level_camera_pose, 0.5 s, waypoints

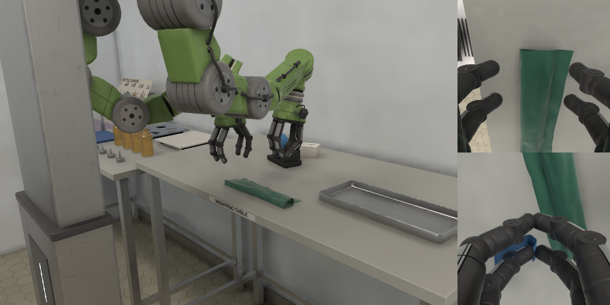R 142 333 1166, -21 97 -13, -92 -24 -32, 0, tips 19 -5 147, 18 5 148, -18 8 148, -18 -6 148. L -6 347 1212, 0 100 -1, 78 1 62, 65, tips 18 41 147, 18 -41 147, -18 -41 147, -18 41 147. Base. Camera 1321, -1 27 96, 100 4 0
R536583541479597487408476468000t500500500i500500500m500500500r500500500 L498587553500600499578501562065t500500500i500500500m500500500r500500500 B500500500

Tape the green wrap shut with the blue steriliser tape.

R532588537470592477423462449000t500516492i500477487m500476487r500525486 L498587553499600499578501562065
